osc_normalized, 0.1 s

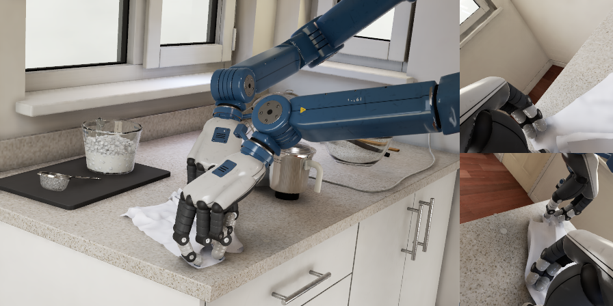R 415 -538 25, -11 -5 -99, 92 37 -12, 30, tips 21 40 176, 33 92 178, 9 92 178, -14 57 94, -30 56 84. L 633 -422 21, -1 0 -100, -93 38 1, 28, tips 21 -42 177, 34 -92 178, 9 -91 178, -14 -57 94, -31 -56 85. Camera 1674 309 532, -81 -54 -24, -57 82 8

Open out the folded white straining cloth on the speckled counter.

[0.000, 0.000, 0.000, 0.000, 0.000, 0.000, 0.55, 0.000, 0.000, 0.000, 0.000, 0.000, 0.000, 0.000, 0.000, 0.000, 0.000, 0.000, 0.000, 0.000, 0.000, 0.000, 0.000, 0.000, 0.000, 0.000, 0.000, 0.000, 0.54, 0.000, 0.000, 0.000, 0.000, 0.000, 0.000, 0.000, 0.000, 0.000, 0.000, 0.000, 0.000, 0.000, 0.000, 0.000]
